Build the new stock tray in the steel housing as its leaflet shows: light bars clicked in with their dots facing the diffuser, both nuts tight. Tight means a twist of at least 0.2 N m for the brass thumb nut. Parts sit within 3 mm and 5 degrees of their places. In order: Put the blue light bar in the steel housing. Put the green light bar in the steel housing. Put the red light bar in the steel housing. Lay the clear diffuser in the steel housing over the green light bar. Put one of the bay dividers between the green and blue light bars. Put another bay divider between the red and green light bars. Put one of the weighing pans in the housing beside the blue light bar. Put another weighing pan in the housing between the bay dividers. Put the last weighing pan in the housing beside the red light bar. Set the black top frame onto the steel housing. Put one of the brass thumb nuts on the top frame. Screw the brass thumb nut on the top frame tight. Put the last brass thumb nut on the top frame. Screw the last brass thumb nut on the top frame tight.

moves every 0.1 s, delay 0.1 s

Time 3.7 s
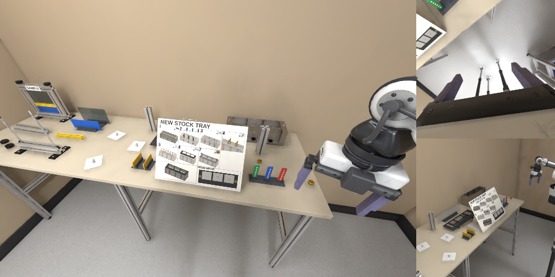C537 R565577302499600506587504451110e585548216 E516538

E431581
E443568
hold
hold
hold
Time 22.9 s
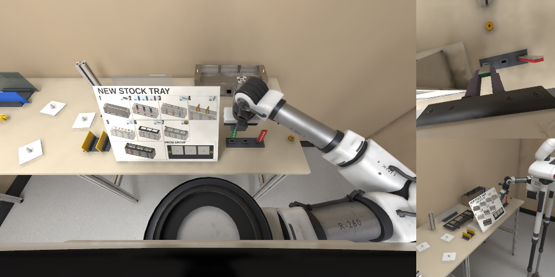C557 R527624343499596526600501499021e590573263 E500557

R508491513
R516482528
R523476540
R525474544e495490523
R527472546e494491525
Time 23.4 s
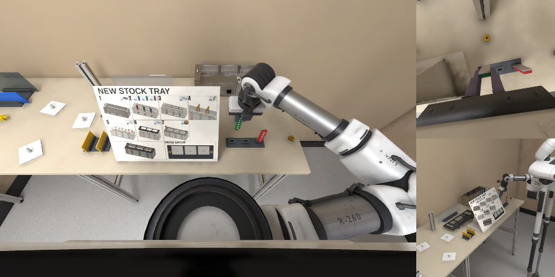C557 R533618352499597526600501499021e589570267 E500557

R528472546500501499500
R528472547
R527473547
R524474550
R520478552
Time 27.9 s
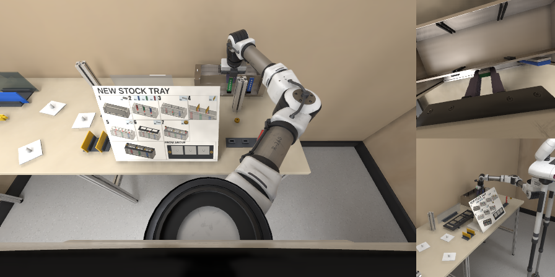C557 R529631423501596526600500498021e556574322 E500557

hold
hold
R500499500
hold
hold
hold
R500500500
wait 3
R500500500500500500515
R500500500500500500513
hold
hold
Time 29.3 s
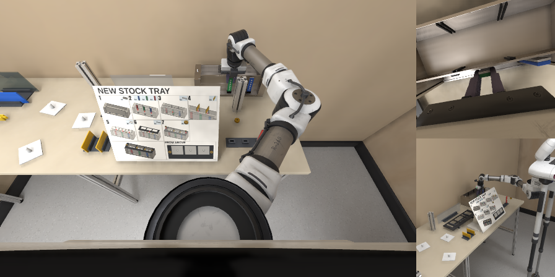C557 R529632423501596526600500498025e556574322 E500557

hold
hold
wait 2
R500484495
R500467490
R502454485
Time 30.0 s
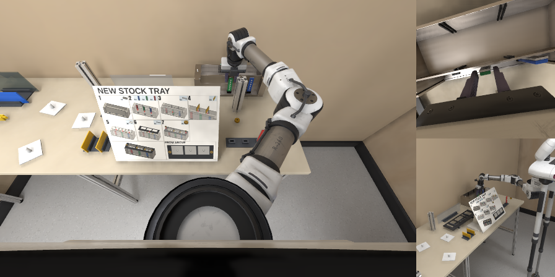C557 R529628421501596526600500498034e557573321 E500557

R503454481500500501505
R505454474501500501500
R507457467501500500503
R510461460501500500500
R511468455501500500500
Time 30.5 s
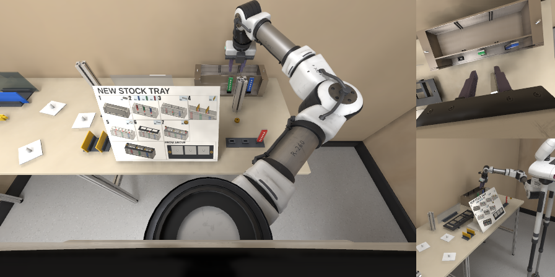C557 R532605409500596528600500498039e565562313 E500557

R514478450502500500500
R516487447
R518497446501500500500
R518506447501500500504e526510449
R518514448501500501500
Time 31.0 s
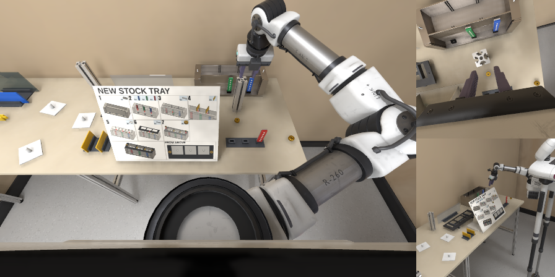C557 R539597383501595532600500498037e580557290 E500557

R519518449501500501500
R519521449
R519522448501500500506
R519522449501500500500
R519522450501500500500
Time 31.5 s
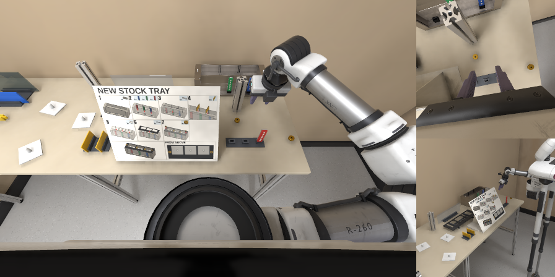C557 R549606357501594535600500498043e590565262 E500557

R518524454501500500500
R515525461
R510524475
R506522488500500500500
R502514497
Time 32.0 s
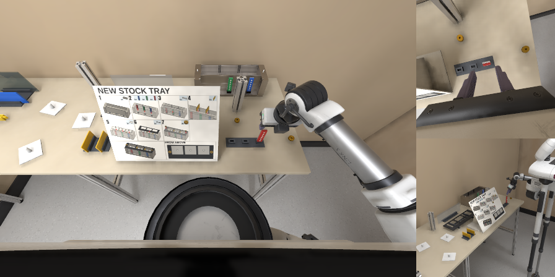C557 R556618338501593536600500498043e589575236 E500557

hold
R500500500
hold
R501502501
R501510504500499501500
R502519508500497501500
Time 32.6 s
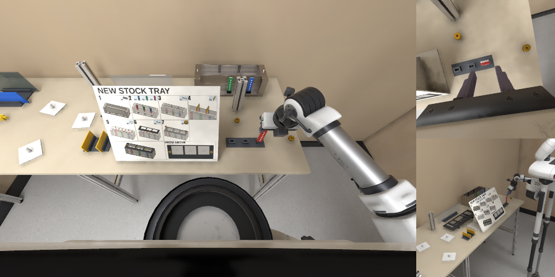C557 R557621338501593536600500498043e589577234 E500557

R501523510
R501522509
R500518507
R500513505
R500507503
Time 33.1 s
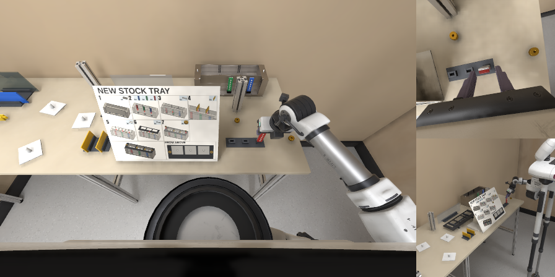C557 R557631342499593536600501500043e589582237 E500557

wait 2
R500500500500500500460
R500500500500500500460
R500500500500500500460
hold
R500500500500500500461
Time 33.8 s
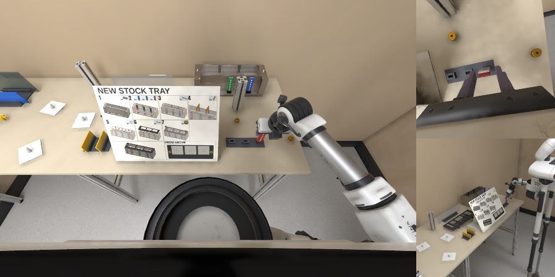C557 R557632343499593536600501500039e589583238 E500557

hold
R500498500
R500490500e500498502
R500482500
R499479500
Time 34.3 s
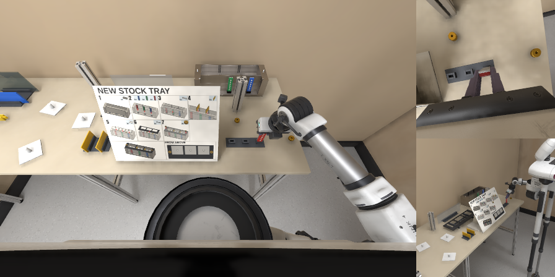C557 R557631343499593536600501500021e589583238 E500557

R500482499
R500489500
R500495500
hold
hold
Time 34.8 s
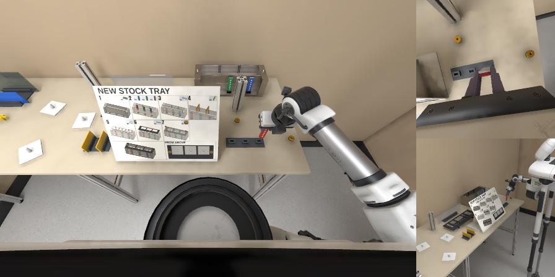C557 R557624342499593536600501500021e589580238 E500557

R493485506
R485469512
R477457517
R475453519500501500500
R475452519
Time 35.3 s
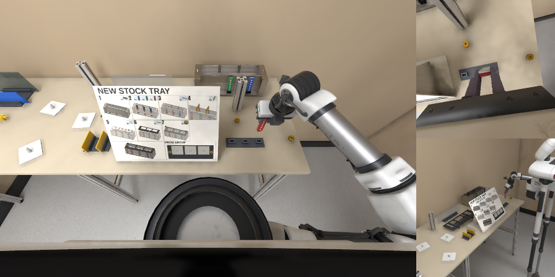C557 R552613346499593536600501500021e590573246 E500557

R477455518
R481463514500500500500
R487473510
R493486505
R498495502
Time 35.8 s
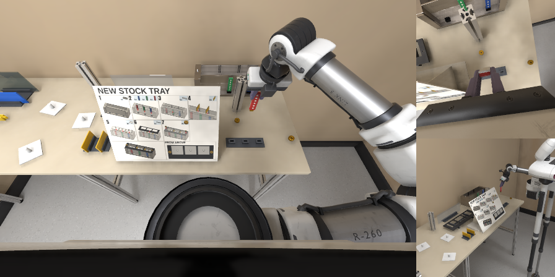C557 R541593354500593536600500499021e589559261 E500557

hold
hold
hold
B505504500
B515510500
R499501501 B526519500
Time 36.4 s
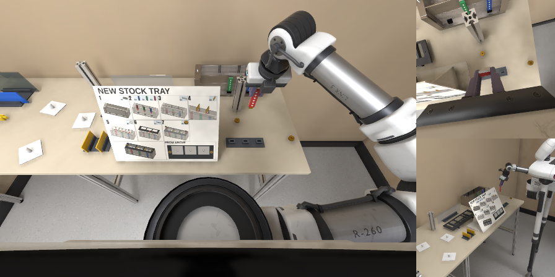C557 R541592355500593536600501499021e589559262 E500557

B536526500
B544532500
B551536500
B554538500
B555539500
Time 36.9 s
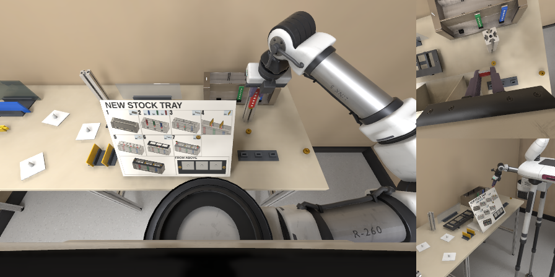C557 R541592355500593536600501499021e587559264 E500557

B554538500
B550536500
B544532500
B536526500
B527519500
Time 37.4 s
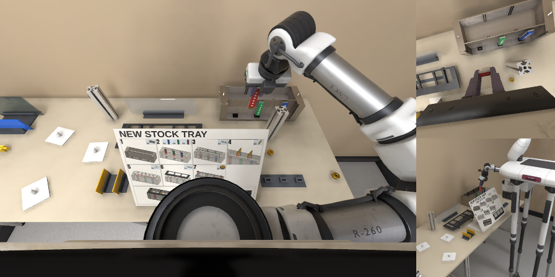C557 R541592355500593536600501499021e588558263 E500557

B517512500
hold
hold
hold
hold
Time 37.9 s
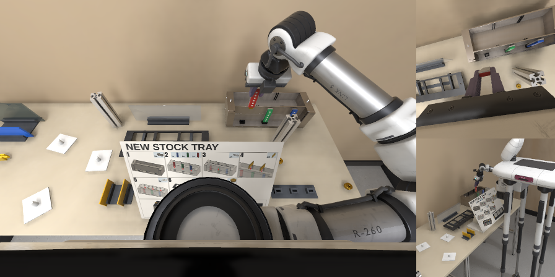C557 R541592355500593536600500499021e589558261 E500557

hold
hold
hold
R501515507
R501531516
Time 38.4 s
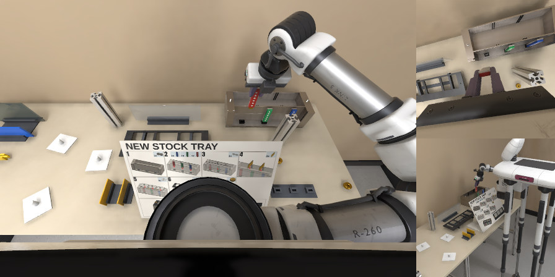C557 R541592355500593536600501499021e589559261 E500557

R501544522
R501548524500501500500
R501547522
R500544519
R501538514
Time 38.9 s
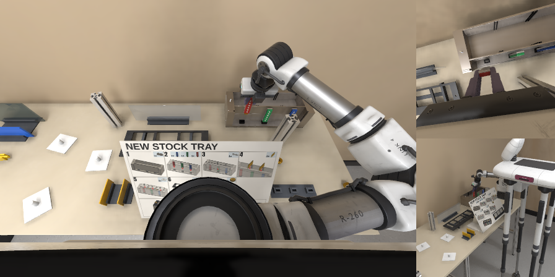C557 R541612365500593535600501499021e589568269 E500557

R500532510
R500522506
R500514503
R500507501
R500505500
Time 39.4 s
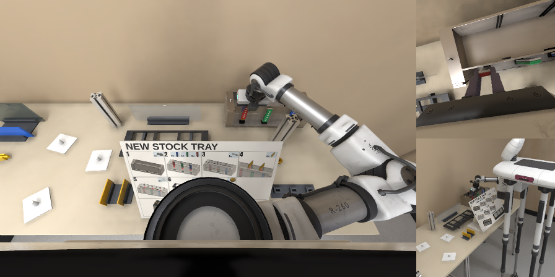C557 R541627370500593536600501498021e588575272 E500557

hold
hold
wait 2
R499500500
R499501500500500499500
R499503500
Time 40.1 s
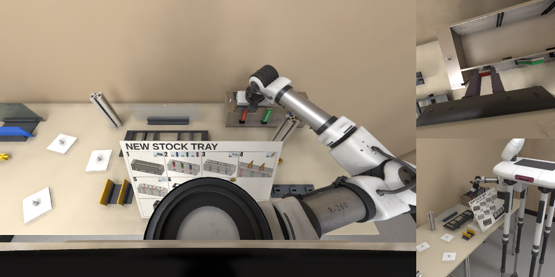C557 R541628370500593536600501498021e588575272 E500557

R499504500
R500505500
R500506500
R500506500
R500507500
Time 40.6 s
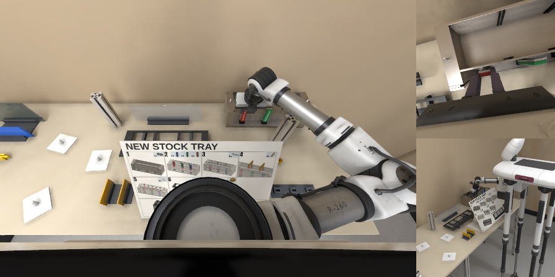C557 R541630370501593536600500498021e588576273 E500557

R500506500
R500505500
R500505500
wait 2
R500503500
R500502500
R500500500
R500498500
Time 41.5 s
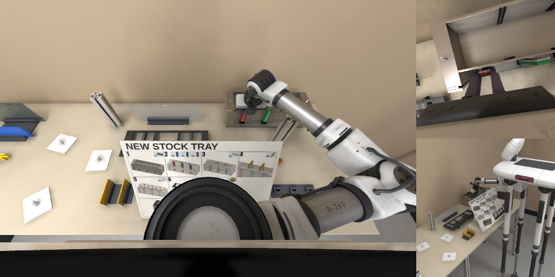C557 R541631370501593536600500499021e588577273 E500557

hold
hold
R500498500500500500514
R500498500500500500513
hold
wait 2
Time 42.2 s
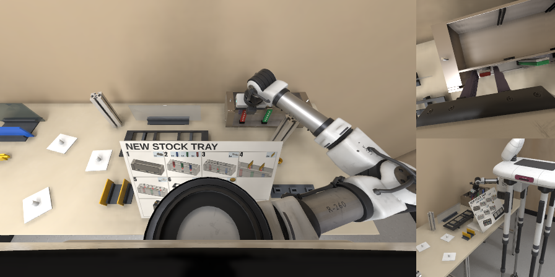C557 R541631370501593536600500499034e588577273 E500557

hold
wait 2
R500486494
R498472489500501501500
R493465487499504502500
R486468490498508503500
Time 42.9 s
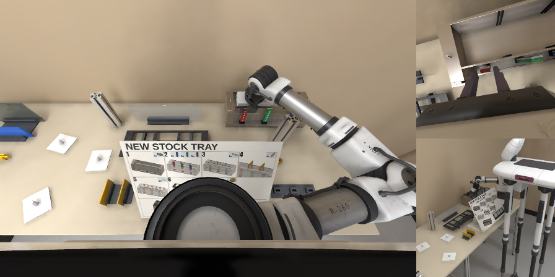C557 R541626368501593536600500498034e588574271 E500557

R478477497496513504500
R473486502496516506500
R470492504496518506500
R471494504496518506500
R471495503495518506500
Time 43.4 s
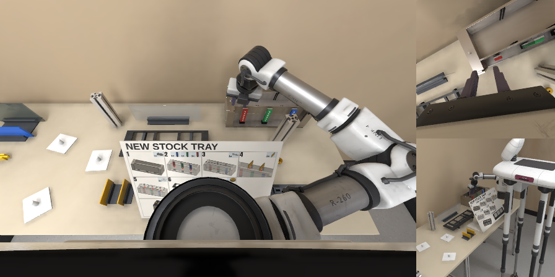C557 R530615366501595531597507475034e586567279 E500557

R471496504496518506500e488499528
R471497503496518505500
R471498504496518504500
R471498504495518504500
R470498504495518504500
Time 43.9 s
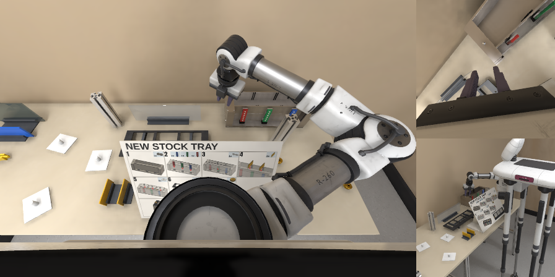C557 R515613368501597524583513445034e580565293 E500557

R470499504496519504500
R469500504496519504500
R470500504496518503500
R470500503496518503500
R469501503496519503500
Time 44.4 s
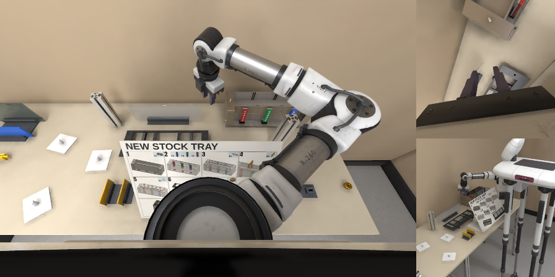C557 R499612370501599516560512421034e570563307 E500557

R469501504496519503500
R470500504496518502500
R471500504496518502500
R470500504495519502500
R470501504495519501500e474502521
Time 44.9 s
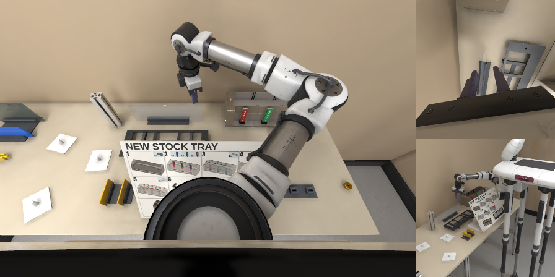C557 R483612372501600508530508405034e559561319 E500557

R471503503496517501500
R474506503497515501500
R482511502498511500500
R489515501499507500500
R495512501
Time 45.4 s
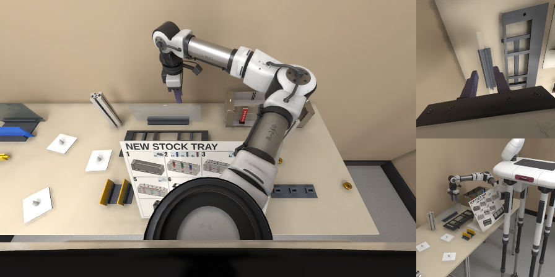C557 R470615374500600501502501400034e548563327 E500557

hold
R500500500500500500500
hold
R500502500
R500511502
R499520503499500500500
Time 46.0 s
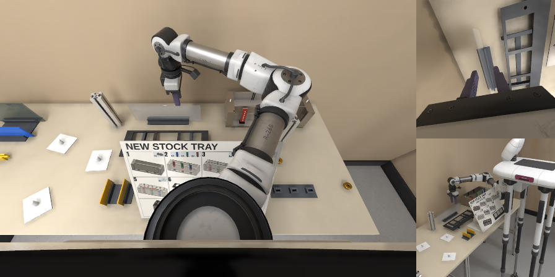C557 R469618374501600501499501400034e547564328 E500557

R499524502
R500522501
R500518500
R500513500
R500508500
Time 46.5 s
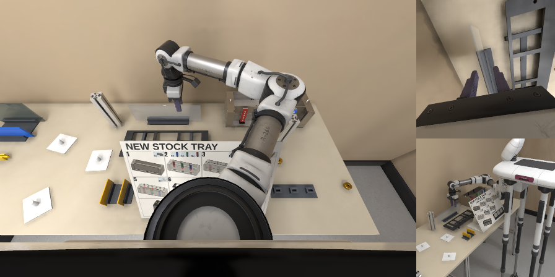C557 R469628375501600500499500400034e546569329 E500557

hold
R500500500
R500499500500500500466
hold
R500500500
hold
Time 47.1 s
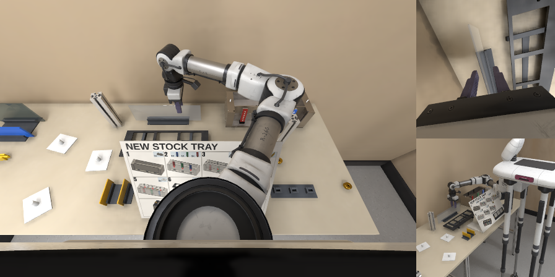C557 R469630375501600500499500400026e546570329 E500557

hold
hold
R500498500
R500491500
R500482500
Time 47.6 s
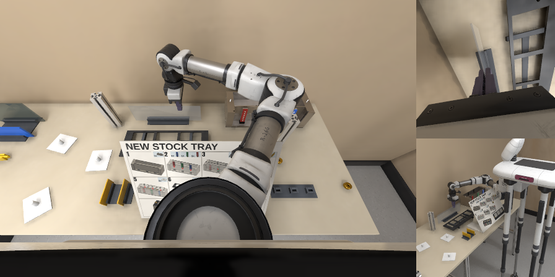C557 R469630375501600500499500400002e546570328 E500557

R500477500
R500477500
R499479500
R499482500
R500488500
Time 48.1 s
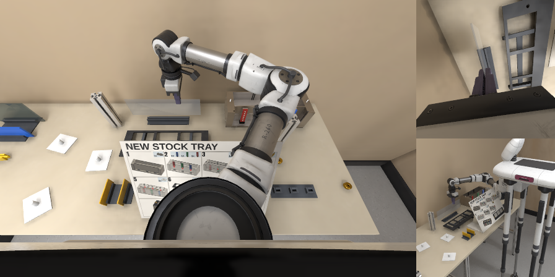C557 R468619375501600500499500400002e546565328 E500557

hold
hold
hold
R512487499
R526474498
R538464498e527488480
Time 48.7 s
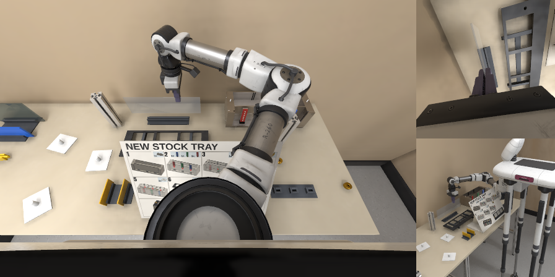C557 R470616374501600500499500400002e547562327 E500557

R543463496
R548466496e529479472
R551470496500500500500e528471468
R554474496e528479467
R556479495
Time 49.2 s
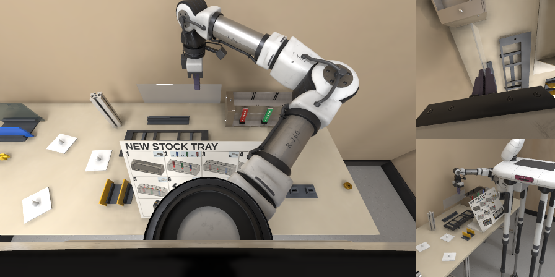C557 R492598373500600500499500400002e561552315 E500557

R558486495
R559490496
R559494495
R559498495e519493467
R559502495e516492468
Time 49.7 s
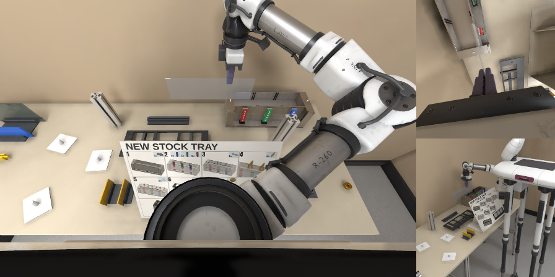C557 R522591370500600500499500400002e574550299 E500557

R559503496500501500500
R559503495
R560503495
R560504494
R559505495
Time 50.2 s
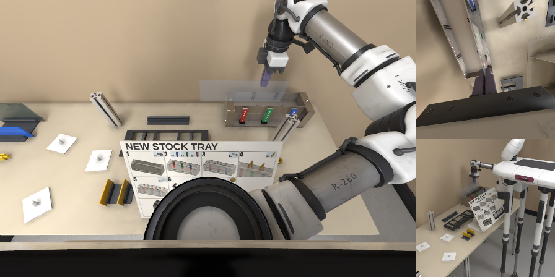C557 R552593368500600500499500400002e581550284 E500557

R558505496
R555506497
R543514497
R528521498
R514519500
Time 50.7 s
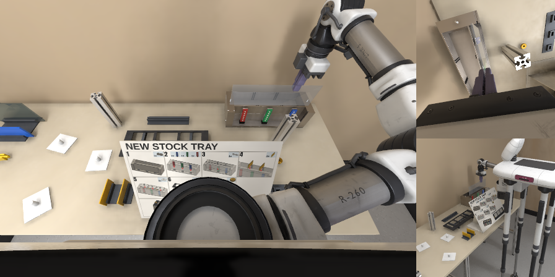C557 R580596366500600500498500400002e585553277 E500557

R505513500
R501508500
R499505499
R499502500
hold
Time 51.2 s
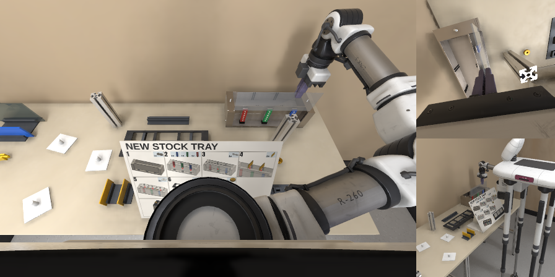C557 R584603365500600500498500400002e586556276 E500557

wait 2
R500500500
hold
R500502501
R500503501
R500504501
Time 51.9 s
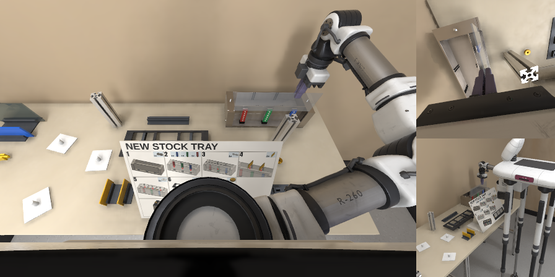C557 R584604366500600500498500400002e586557276 E500557

R500504500
R500504500
R500503500
R500503500
hold
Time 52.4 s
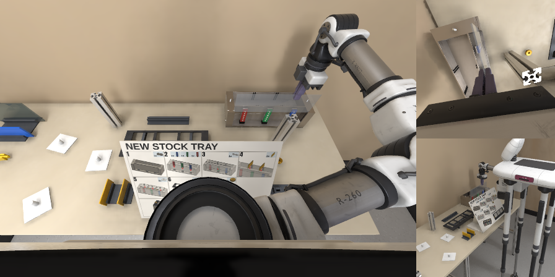C557 R584606366500600500498500400002e586558277 E500557

hold
hold
R500510500
R500521500e502513498
R500528500e503519497
R499527500e503517498
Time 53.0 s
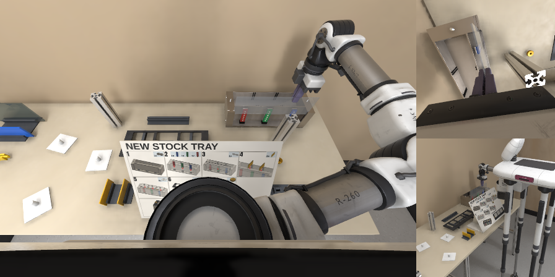C557 R584610366500600500498500400002e586560276 E500557

R500527500
R500527499
R500526499
R500522500
R500516500
